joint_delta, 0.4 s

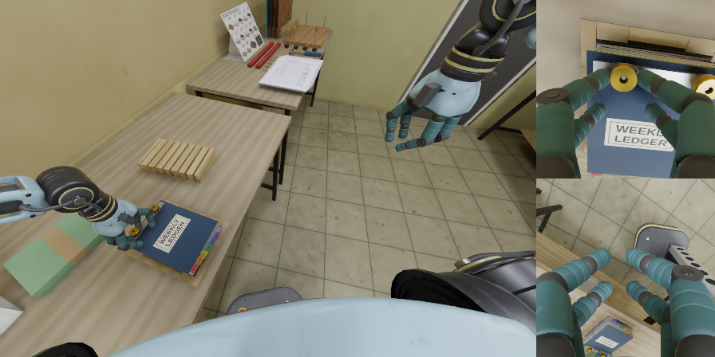R joints -15 102 42 117 -66 107 27, 358 -350 315, 0 0 -100, -99 -17 0, 12, tips 18 -21 131, 19 8 131, -19 8 131, -19 -21 131. L joints -32 120 9 127 -84 55 23, 364 313 77, 0 0 -100, 92 -39 0, 21, tips 19 17 130, 19 -20 133, -19 -28 131, -19 28 131. Torso joints 730. Base. Camera 125 -14 571, 58 -10 -80, -18 -98 0

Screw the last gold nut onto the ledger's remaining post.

R500500500500500500500501i500500500m500500500r500500500 L534469472516479521179485t500500501i500508498m500500500r500500500 B500500500
